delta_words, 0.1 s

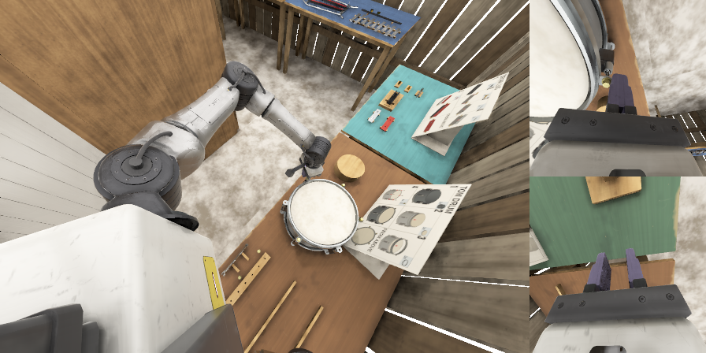R -254 733 -272, -18 93 -32, -73 9 68, 27. L 180 689 348, -1 100 0, -30 0 96, 0. Base. Head 70 64. Camera 866, 0 90 44, 100 0 0

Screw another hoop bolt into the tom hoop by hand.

R right 1 L left 3 up 25 near 2 tipright 1
